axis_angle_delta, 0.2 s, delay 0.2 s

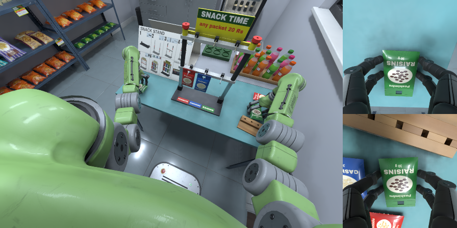R 668 -318 15, 0 0 -100, -13 99 0, 70, tips 19 -44 147, 18 42 146, -18 43 147, -18 -43 147. L 562 475 17, 0 0 -100, -100 0 0, 70, tips 18 45 147, 18 -41 146, -18 -42 146, -18 44 147. Base. Camera 97 28 642, 47 21 -86, 40 -92 0

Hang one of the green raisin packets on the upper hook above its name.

right position: 0.2 0.2 1.8; gripper: 5.5; thumb: 0.0 0.5 -0.1; index: 0.0 -0.9 -0.1; middle: 0.0 -0.9 -0.1; ring: 0.0 1.0 -0.1
left position: 0.0 0.0 0.0; gripper: 5.5; thumb: 0.0 -0.5 0.0; index: 0.0 0.9 -0.1; middle: 0.0 0.9 0.0; ring: 0.0 -1.0 -0.1
base: 0.0 0.0 0.0
